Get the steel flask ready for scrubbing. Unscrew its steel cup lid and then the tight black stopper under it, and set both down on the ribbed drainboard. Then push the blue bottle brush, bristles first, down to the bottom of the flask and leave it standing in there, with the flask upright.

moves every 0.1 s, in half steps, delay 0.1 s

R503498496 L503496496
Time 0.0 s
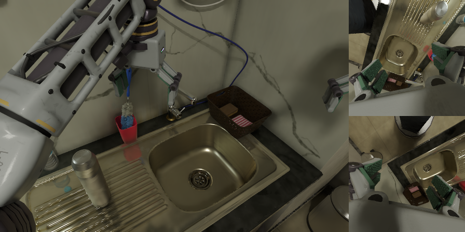C543 R603579345499600500403499524112e676565289 L484576353500600501403500523112e452557266

R501500497499502503500 L500500496500506500500e504494500
R496506497497504504500e500498500 L495504496500514500500e506488494
R490518499496508509500e504498498 L489512492500522500500e505486488
R483528498494514515500e510500497 L481520490498532501500e502488483
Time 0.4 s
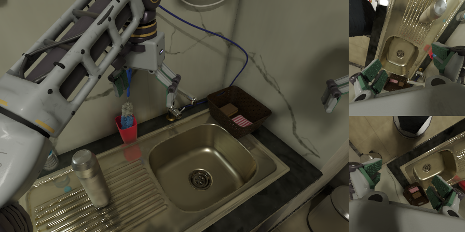C543 R602580345497600498403498526112e676565289 L483577353500600500404500529112e452556265

R478542501490520519500e514508497 L474528487500538500500e499494478
R473550501488522523500e515520503 L470534487500538500500e497498474
R471554502487524526500 L467540486500538500500e490510478
R470554503488524527500 L464540485500538500500e490510478
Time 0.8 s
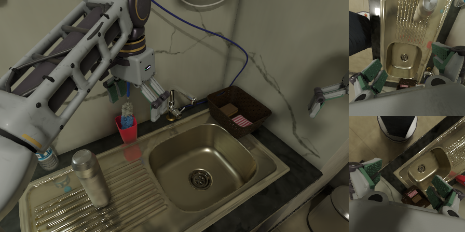C543 R597590345482598492409487540112e680567289 L477585351500600500416500554112e451555259

R470556503488526527500 L464540485500540500500e488514482
R469556501487524526500 L464538485500538500500e482528487
R469554501487524526500e517564511 L464538485500538500500e477538492
R469554501488524525500e519570510 L464538485501538502500e480538493
